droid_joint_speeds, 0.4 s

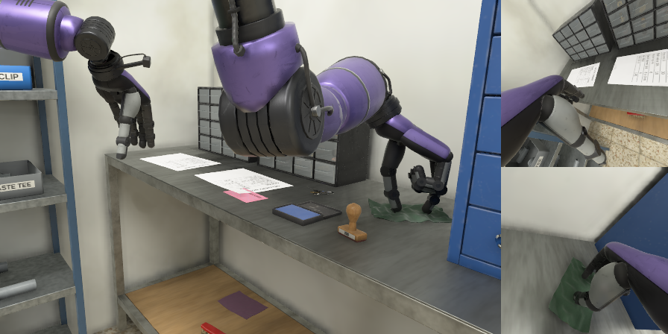R joints 13 12 22 83 -27 -83 64, 631 -809 907, 0 0 -100, 3 -100 0, 26, tips 27 47 218, 26 122 219, 11 76 130, -17 70 115, -37 69 104. L joints 62 14 -92 88 25 -75 85, 764 -23 1009, 0 0 -100, -100 0 0, 168, tips 26 19 216, 37 -182 218, 7 -183 219, -22 -184 213, -49 -181 180. Torso joints 794. Camera -349 -502 1207, 97 11 -22, 11 -99 1

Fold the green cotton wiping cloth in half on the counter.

[0.00, 0.00, -0.01, 0.05, -0.02, -0.04, -0.01, 0.91, -0.002, 0.009, 0.000, 0.000, -0.013, -0.002, 0.000, -0.002, -0.023, 0.000, 0.002, -0.019, 0.003, 0.005, -0.020, 0.00, 0.00, 0.00, 0.01, 0.00, 0.00, 0.00, 0.00, 0.000, 0.000, 0.000, 0.000, 0.000, 0.000, 0.000, 0.000, 0.000, 0.000, 0.000, 0.000, 0.000, 0.000, 0.000, 0.000]
